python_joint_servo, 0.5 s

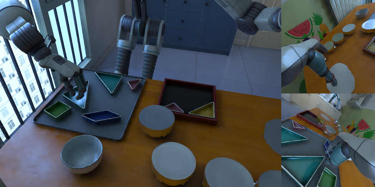R joints 78 44 -84 106 91 -42 -40, 577 1 89, 2 15 -99, 2 99 15, 16, tips 22 40 153, 30 76 154, 6 76 154. L joints -1 48 54 98 73 -86 -34, 420 764 230, 0 0 -100, -98 18 0, 119, tips 21 13 152, 30 -130 154, 6 -130 154. Torso joints 505. Camera 1086 469 596, -74 -29 -62, -38 93 2
right.servo_j([1.360, 0.767, -1.460, 1.852, 1.580, -0.732, -0.693])
right.gripper.move(0.016)
right.move_thumb(0.022, 0.040, 0.153)
right.move_index(0.030, 0.076, 0.154)
right.move_middle(0.006, 0.076, 0.154)
left.servo_j([-0.017, 0.840, 0.936, 1.711, 1.270, -1.497, -0.597])
left.gripper.move(0.119)
left.move_thumb(0.021, 0.013, 0.152)
left.move_index(0.030, -0.130, 0.154)
left.move_middle(0.006, -0.130, 0.154)
torso.move(0.505)

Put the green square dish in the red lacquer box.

right.servo_j([1.331, 0.872, -1.433, 1.820, 1.612, -0.671, -0.682])
right.move_thumb(0.021, 0.039, 0.154)
right.move_index(0.030, 0.075, 0.154)
left.servo_j([-0.017, 0.841, 0.935, 1.710, 1.269, -1.497, -0.597])
